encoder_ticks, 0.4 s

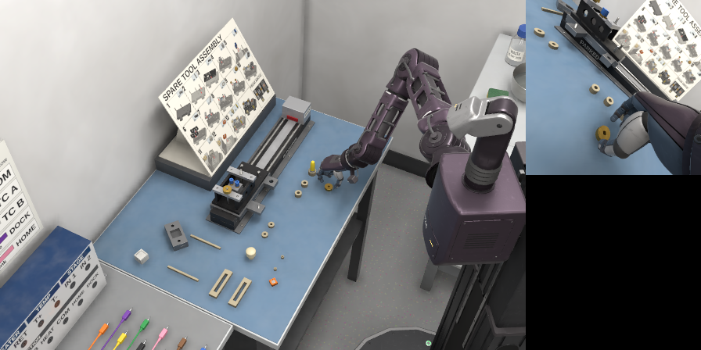R joints 53 93 -112 122 -5 -47 117, 292 -411 884, 2 -1 -100, 87 -50 2, 21, tips 13 16 104, 13 63 105, 5 36 62, -8 34 56, -18 33 50. Torso joints 771. Base. Camera 513 865 2391, -1 -66 -75, -100 3 -2
2653,3105,772,3435,1994,1510,3384,21,13,16,104,13,63,105,5,36,62,-8,34,56,-18,33,50,771,0,0,2048

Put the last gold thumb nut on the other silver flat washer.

2654,3103,773,3431,1998,1511,3382,21,13,15,104,13,63,105,5,36,62,-8,34,55,-18,33,50,771,0,0,2048
